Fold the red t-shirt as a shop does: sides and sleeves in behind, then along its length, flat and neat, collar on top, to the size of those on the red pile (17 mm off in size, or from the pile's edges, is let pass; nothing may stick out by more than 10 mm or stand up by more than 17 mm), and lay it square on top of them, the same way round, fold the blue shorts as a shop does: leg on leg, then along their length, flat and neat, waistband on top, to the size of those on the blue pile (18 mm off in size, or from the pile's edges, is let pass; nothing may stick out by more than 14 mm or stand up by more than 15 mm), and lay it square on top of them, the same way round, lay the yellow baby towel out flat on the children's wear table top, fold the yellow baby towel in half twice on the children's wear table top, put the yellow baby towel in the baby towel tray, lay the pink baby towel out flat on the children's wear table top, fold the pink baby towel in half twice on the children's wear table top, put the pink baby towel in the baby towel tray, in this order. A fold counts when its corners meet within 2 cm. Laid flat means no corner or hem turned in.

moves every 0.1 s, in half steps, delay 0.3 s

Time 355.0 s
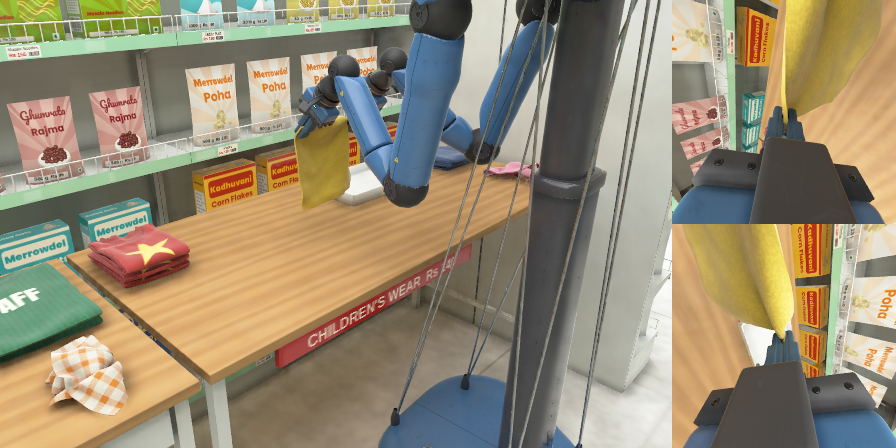C523 R506588649452575546445434551004e592596608 L472588613451575545555566449007e534598538

R479504512500502500500 L475504513
R477504511 L474504514
R477506511 L475504513498502499500
R477504513499500497500 L477504513
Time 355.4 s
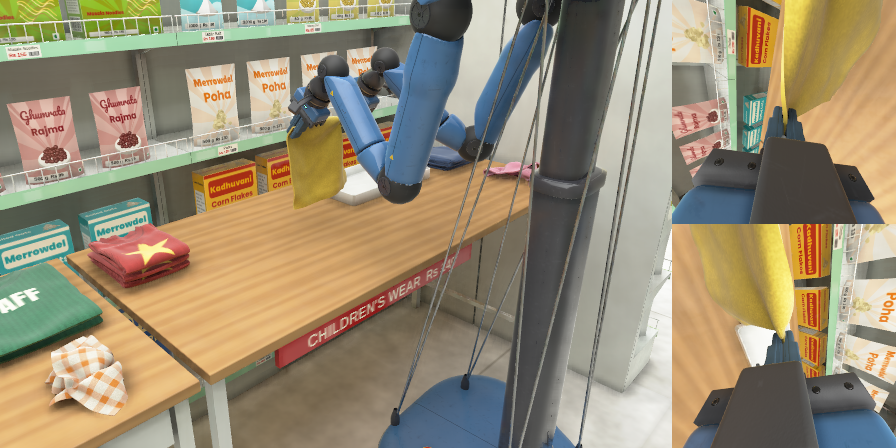C523 R501588651453576545445435553004e588595609 L467588616453576545555565448007e531597542

R477504513499502497500 L477506513
R476506515 L473506516500502500500
R473508516 L471506518498502499500
R473510516498502499500 L468508519
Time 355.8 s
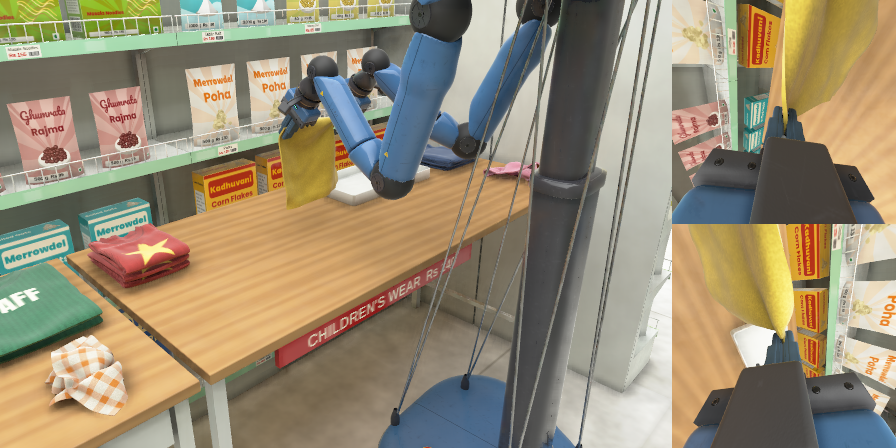C523 R495590654455577545445436554004e584593611 L461590619454576545555564447007e527596545

R471510518 L468510521499502497500
R471510516 L468512519
R474510514498500499500 L471514518
R478514514499502497500 L477514513500502500500
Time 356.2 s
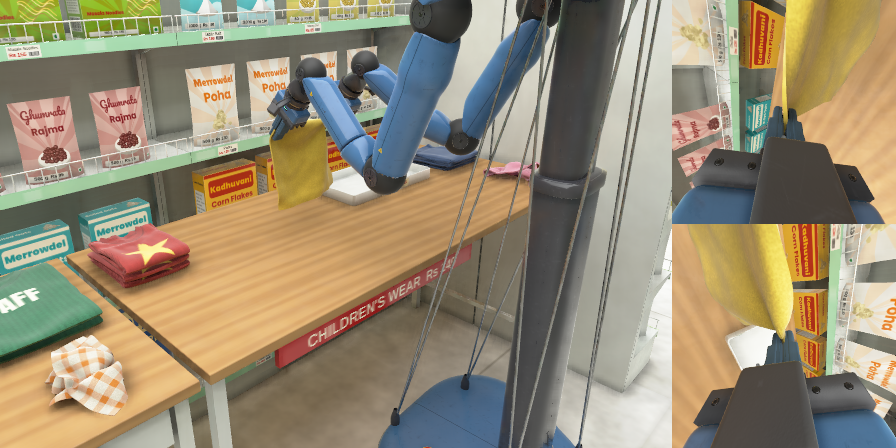C523 R489592658456578545445437555004e580590613 L454592623456578545555563445007e523593548

R484514511 L482514511498502499500
R492516506498500499500 L490516505
R500518500498500499500 L498516499498500499500
R506520496 L504518495
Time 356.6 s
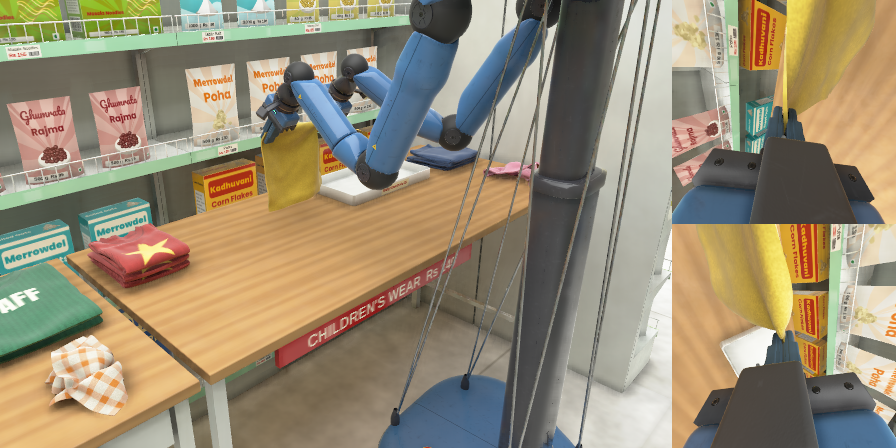C523 R484595661457578545445438556004e576588614 L448595627457578544555562444007e520592551

R509522492 L508522490
R514526490499500497500 L511526487
R515526486 L513526485499500497500
R516528484 L514528484
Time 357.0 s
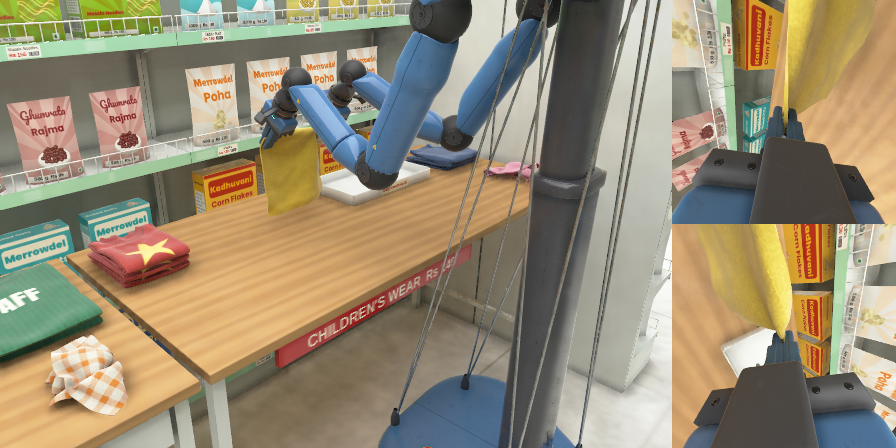C523 R485600661457579544445439557004e578590614 L449600626457579544555561443007e521593549

R516532482498500499500 L516532482
R520534479 L520534477
R523536474 L525534475
R529538470499500497500 L529536470498500499500
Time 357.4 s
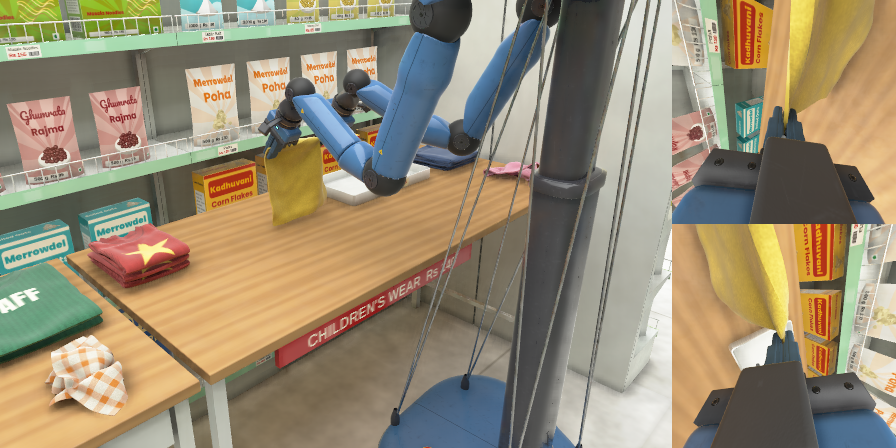C523 R489608657458580543444440557004e583592611 L452608622458580543556560443007e525595544

R532540467 L532538467
R536542463 L533540465
R536542463 L534542463
R536540463498500499500 L536542463
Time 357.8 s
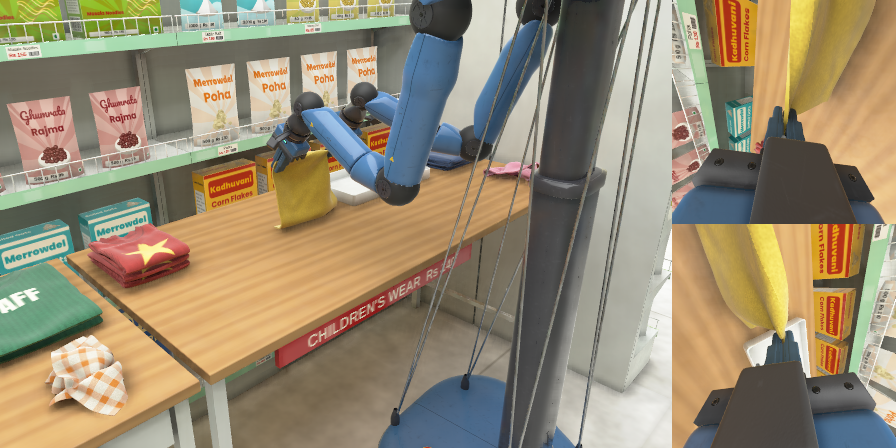C523 R494615651459581543444441558004e591596608 L458615616458580543556560442007e533598536

R535540465 L535542465499500497500
R535542465499500497500 L535544465
R535544465 L534544467498500499500
R533546465 L534546467
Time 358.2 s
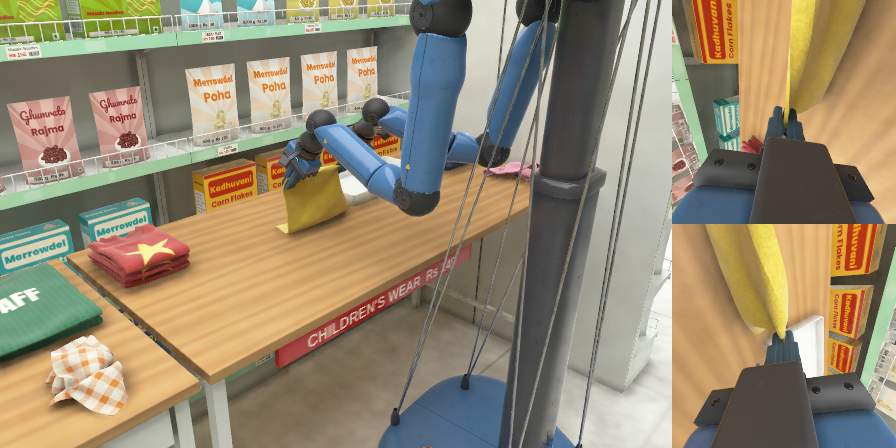C523 R502625643459581543444441558004e602599604 L466624608459581542556559442007e542600526

R533546465496498499500 L533546465499500497500
R533544465 L533544465
R535542465499500497500 L533542465498502499500
R532540467499500497500 L532540467
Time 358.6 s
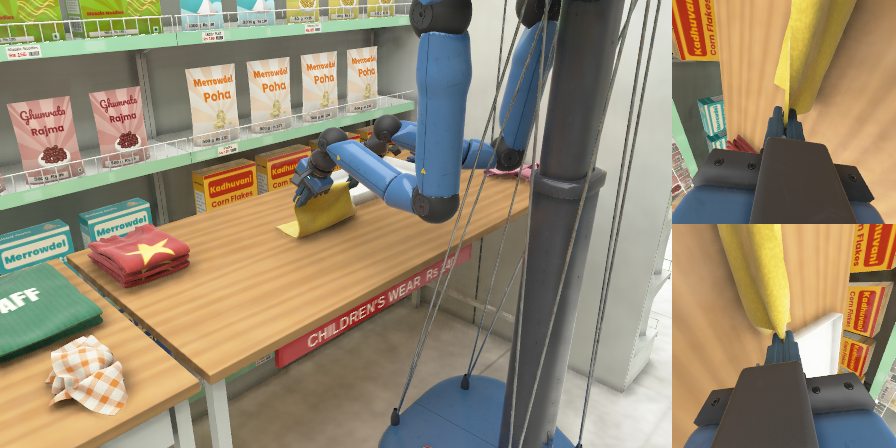C523 R509635635460582542443442558004e612600602 L473635600460582542557558442007e550600517

R529536470 L529538470499500497500
R528530474498500499500 L527532471
R527526475497500497500 L526524473498500499500
R523522476 L523520476498500499500
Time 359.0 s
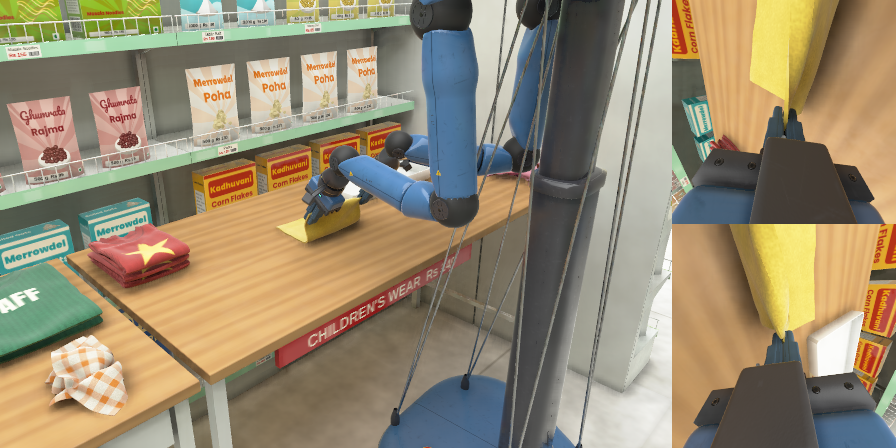C523 R517644627461582541443443559004e620600601 L480644593461582541557557441007e557599510

R520520477 L520520477
R520518479 L520518479498500499500
R519516481 L520516479
R518516483499500497500 L518516483
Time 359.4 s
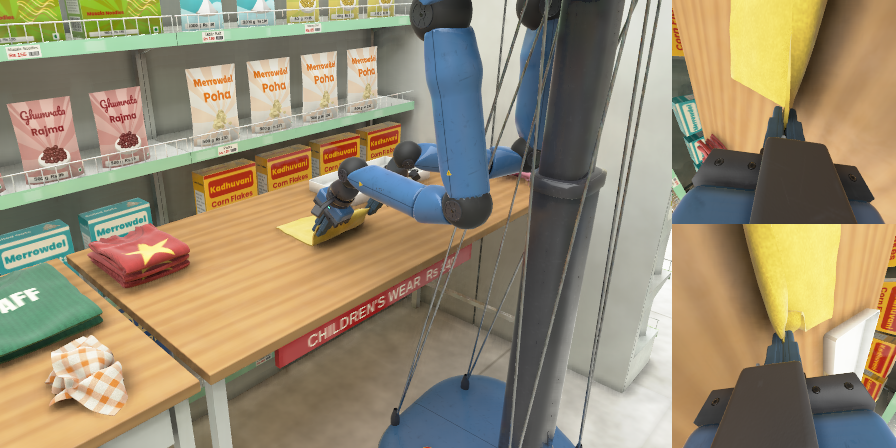C523 R522650622462583540442445560004e624600601 L486650586461583540558556440007e562597504

R518516483 L518514483499500497500
R518512485 L516512484
R515510486498500499500 L515512486
R513510485496500499500 L515510486
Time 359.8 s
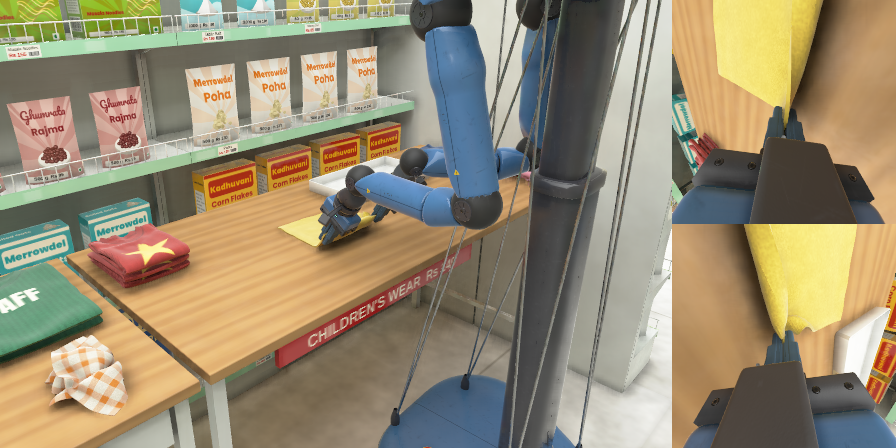C523 R527653618463584540442445560004e628600602 L490653582462584539558555440007e565595500

R513510487 L513508487498500499500
R511508487 L510506489
R510506489 L510506489
R510504491499500497500 L510504491
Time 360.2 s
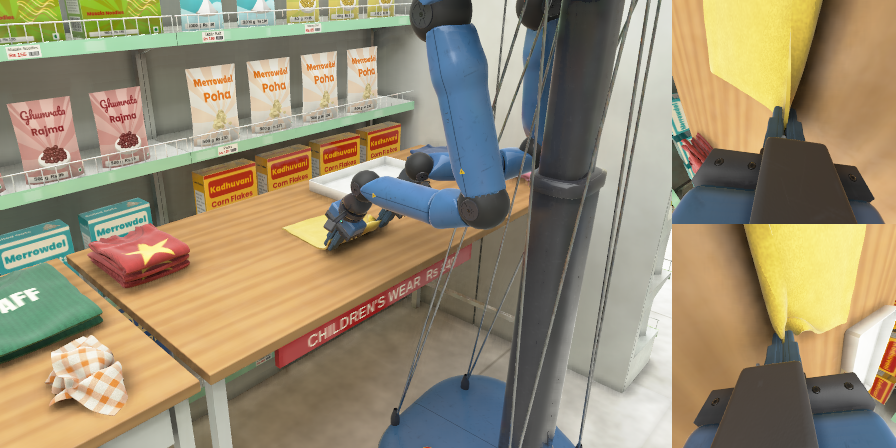C523 R529655615463584539441446561004e630600603 L493655580462584539558554439007e567594498

R507504492 L509504492
R507502492 L507504492499500497500
R506502494 L507502492
R503500497
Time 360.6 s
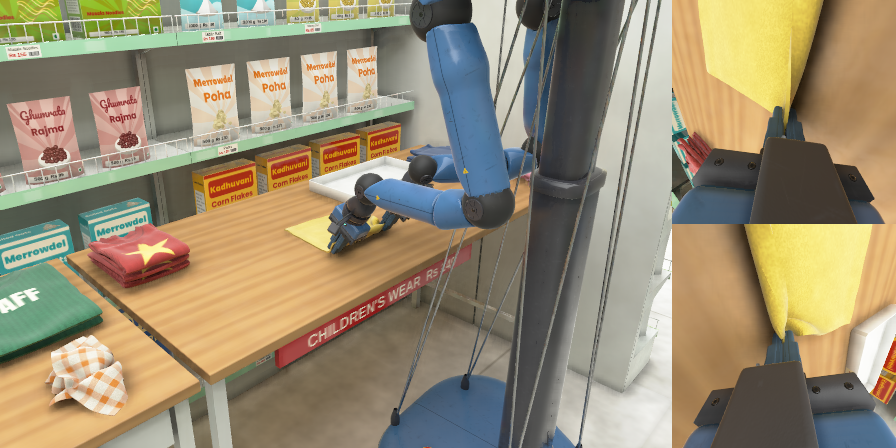C523 R531656613464585539441447561004e631599603 L495656578462584539559554439007e569593496

hold
hold
hold
R500500500500500500518 L500500500500500500513
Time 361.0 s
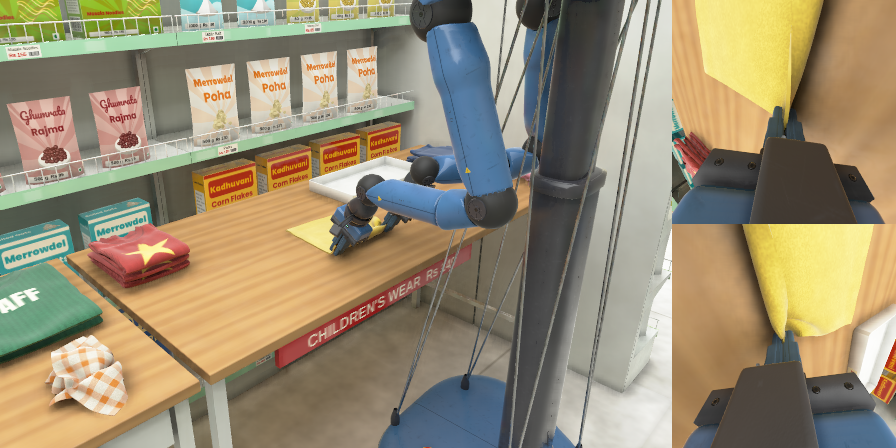C523 R532656612463585538441447561004e632599603 L496656577463585538559553439007e570593495

L500498500
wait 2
R502498501
R502498501498500499500 L501498498
R502498501 L501498498498500499500
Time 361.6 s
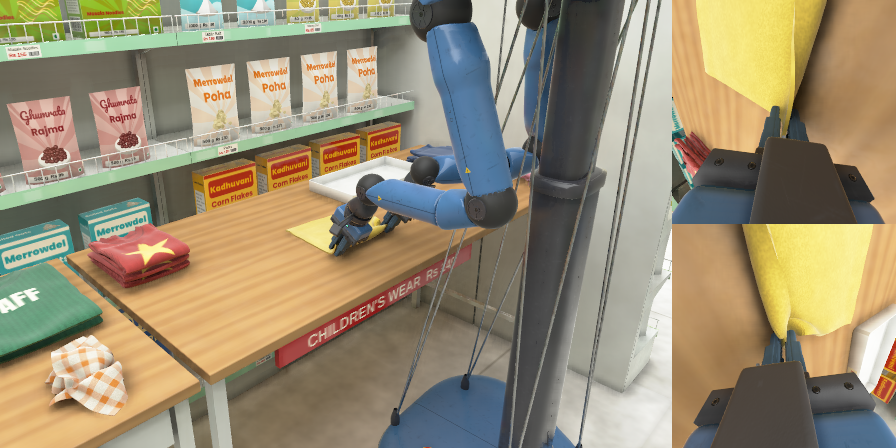C523 R532656612463585539441447561022e632599603 L496656577463585538559553439020e570593495

R502496501 L503498499
R503496499499500497500 L502496501
R504496499 L500496500500500500504
R504496501 L501494498
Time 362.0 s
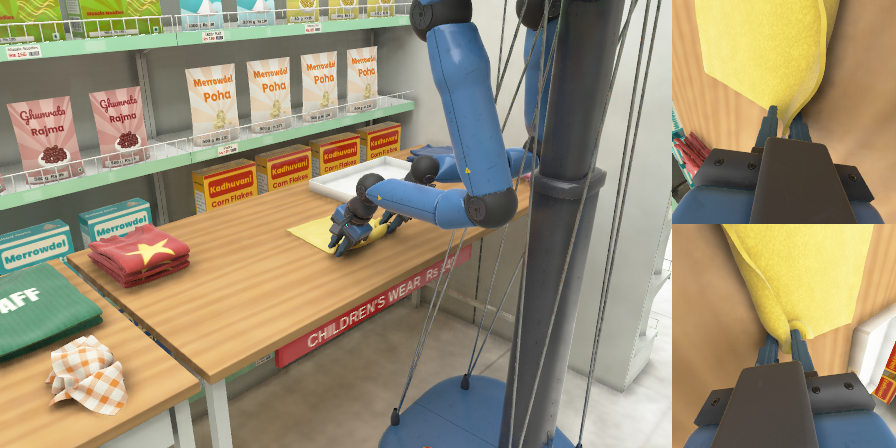C523 R532656612464585538441447561022e632599603 L496656576464585538559552439020e569593495

R504494499500500500504 L503494499499500497500
R507494498498500499500 L504494495
R509494497497500497500 L504492493499500497504
R512492496 L507492492497500497500
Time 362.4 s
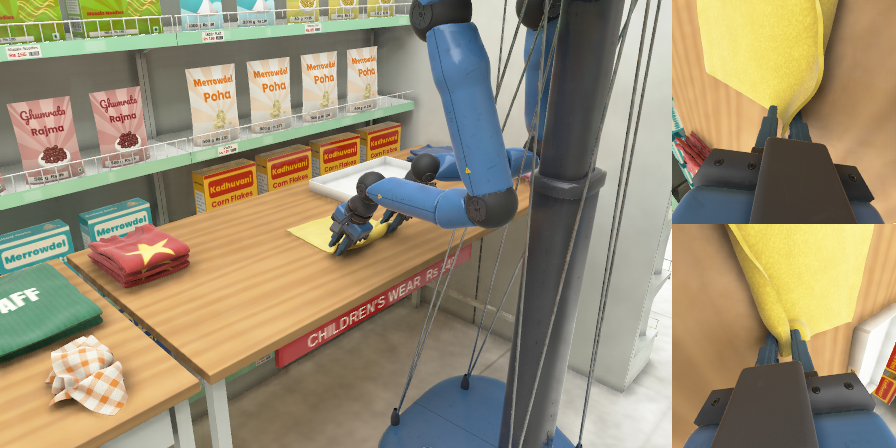C523 R533655612464586537440448562022e633599603 L497655576464586537560552438024e570593495

R513490494499500497504 L510490489
R515488494497500497500 L510488489496500499500
R514486496 L508488488497500497504
R511486499497500497500 L505486491497500497500
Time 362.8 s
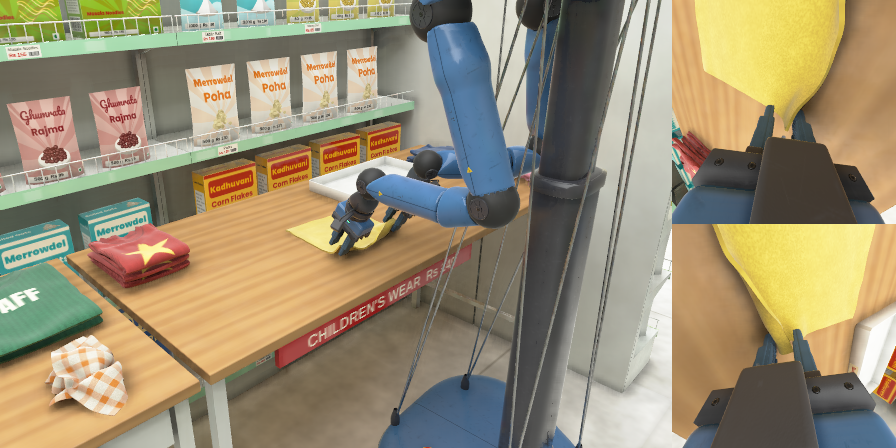C523 R536653611466587536439451562030e635599604 L498653574466587536561550438028e571592494

R508482501497500497500 L502484494497500497500
R505478504497500497500 L498478499497500497500
R501472504497500497504 L496472501497500497500
R501468504497500497500 L494468500497500497500
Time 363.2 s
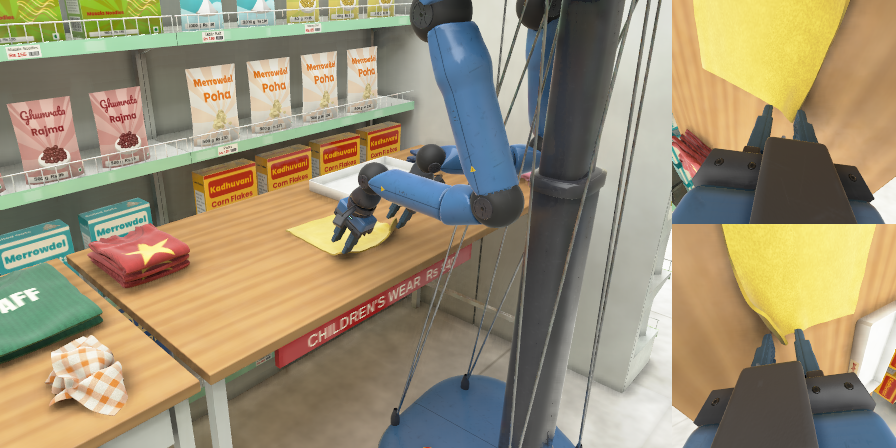C523 R539649611468589533438454564030e636599604 L499649572468589533562546436032e572591493

R501466504495500496500 L492466499495500496503
R498466506495500496500 L494466500495500496500
R496466507497500497500 L493466502497500497500
R495468509499500497500 L492470506497500497500
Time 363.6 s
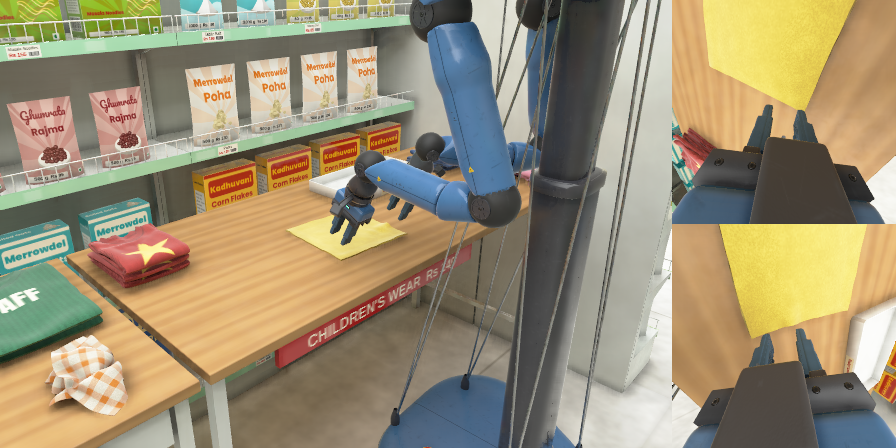C523 R539643612470590531437457565034e635599603 L498643572470590531563543435032e571593496

R490472509499500497500 L490472509
R487474513 L487474513499500497500
R484474518499500497506 L484474518
R478476520 L480474521498500499500
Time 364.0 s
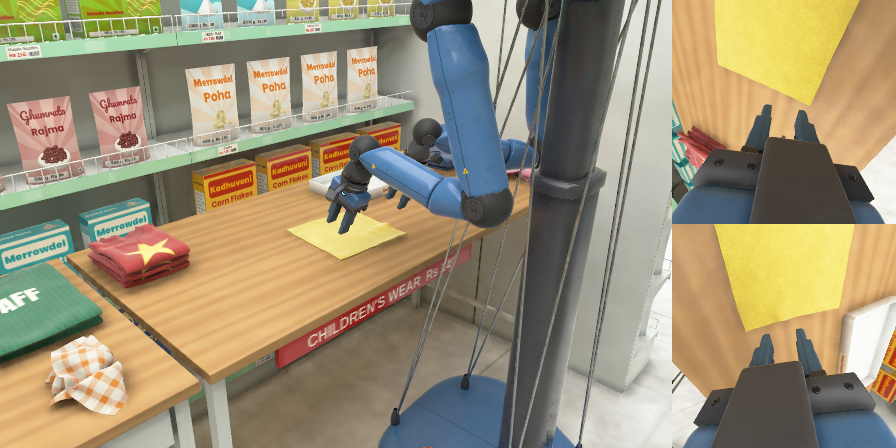C523 R537636613472592529436460566034e632599602 L496636573472591529564540434035e568595499

R476476521 L478476522498500499505
R476478521 L478478522
R476480521498500499500 L478478522
R478482520 L478480522499500497500
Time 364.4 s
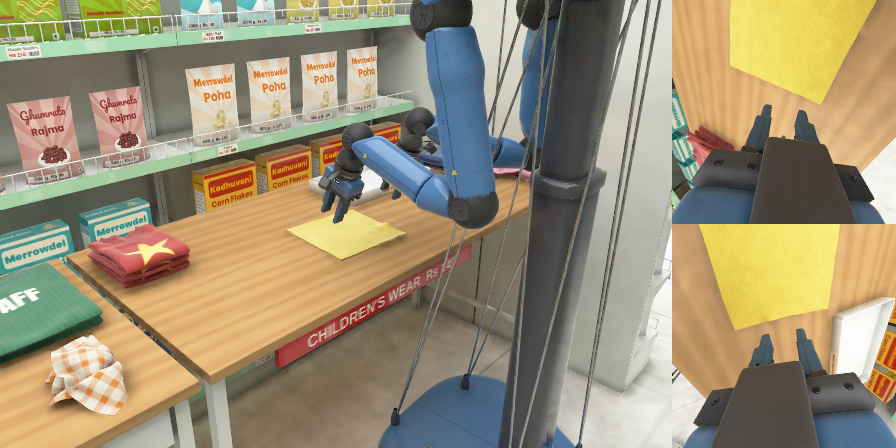C523 R533630618473592528436461566040e625600601 L492630578473592528564539434035e562597506

R479482518 L478482522
R477482518501500498500 L480484521
R480486514 L484488516
R489492509 L490492509
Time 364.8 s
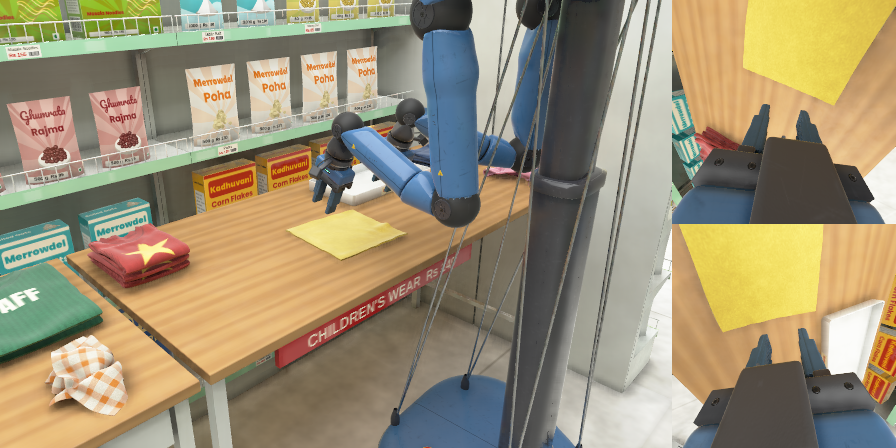C523 R527626623474593527435462566040e618600601 L486625583474593528564538434040e555599513

hold
hold
hold
hold
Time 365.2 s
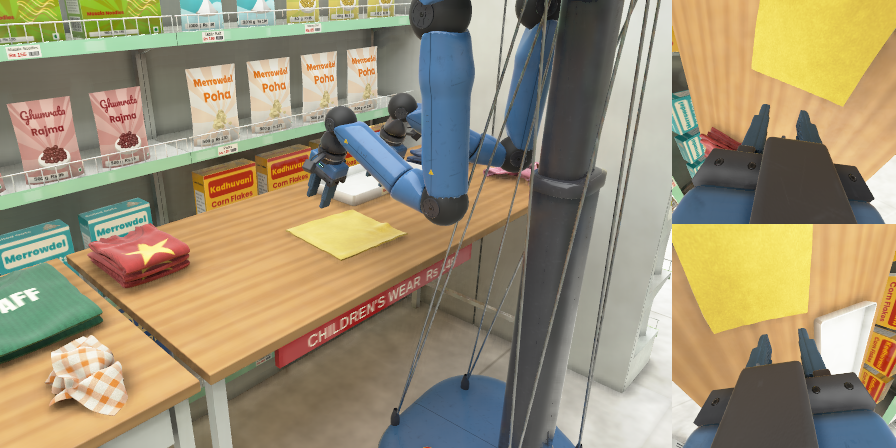C523 R525624624474593527435462566040e614600602 L485624585474593527564538434040e552600516

R504512495497502497495
R507524492493504496489
R510530489492504493500
R513534487492504493482
